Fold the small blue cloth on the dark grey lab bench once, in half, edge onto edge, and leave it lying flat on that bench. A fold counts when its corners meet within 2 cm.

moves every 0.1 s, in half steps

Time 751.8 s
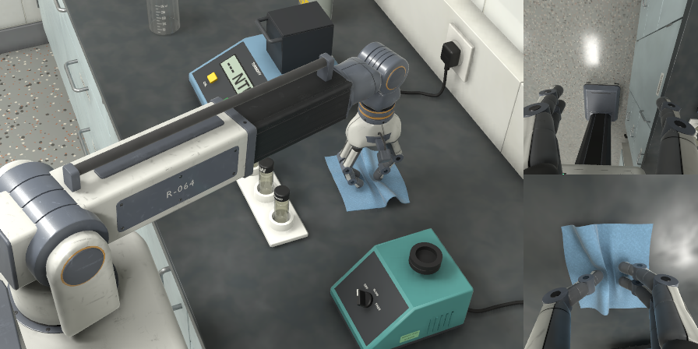C546 R550778524500600500402500480020t500481645i512518646m488518646e530714509 L368717550500600499593500537126t500575645i512426647m488426647e366662526

R506500501t500504501i500497501
R507502499t500504500i500496500m500496500
R507502499t500505500i500495500m500495500
R507502499t500505500i500496500m500495500
R506500501t500504500i500496500m500496500
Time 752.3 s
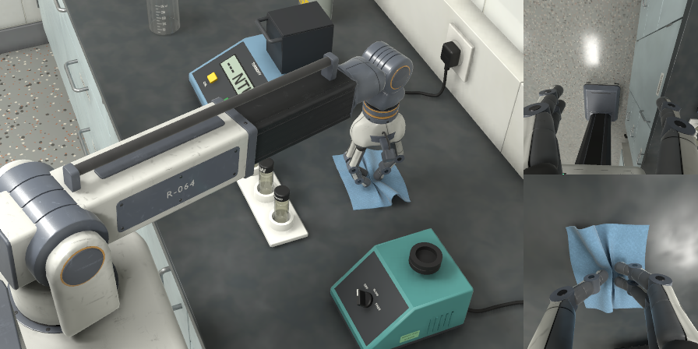C546 R552778525501600500402501480006t500489645i512512646m488511646e532713509 L368717550500600499593500537126t500575645i512426647m488426647e366662526

R506500501t500504500i500496500m500496500
R506502501t500504500i500496500m500496500
R507500499t500504500i500496500m500496500
Rt500504500i500496500m500496500
R503502499t500504500i500496500m500495500
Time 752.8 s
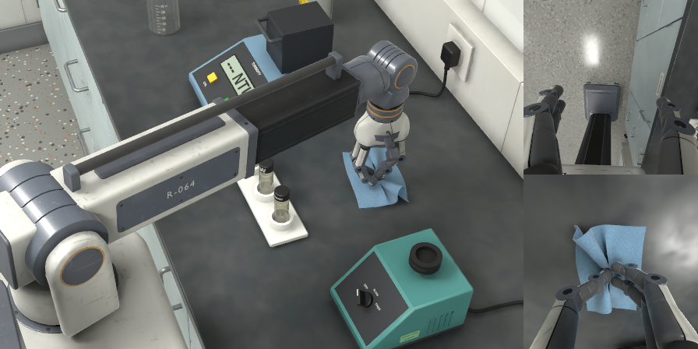C546 R554778525501600500402501480000t500494645i512508647m488507647e533713510 L368717550500600499593500537126t500575645i512426647m488426647e366662526

Rt500505500i500495500
Rt500500499i500494500m500499500
Rt500502499i500498499m500498499
Rt500506497i500496498m500495498
hold
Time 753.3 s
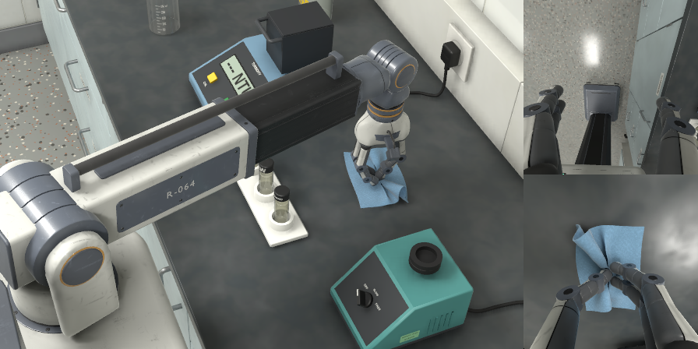C546 R554778525501600500402501480000t500494646i512507647m488506647e534713510 L368717550500600499593500537126t500575645i512426647m488426647e366662526

R499502497
hold
Rt500499500i500501500m500501500
hold
Ri500501500
Rt500499500i500501500m500501500
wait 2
Ri500501500m500501500
hold
Rt500498500
Ri500501500m500501500
hold
Rt500498500
hold
Rt500494501i500504501m500506501
Rt500484501i500515501m500516501
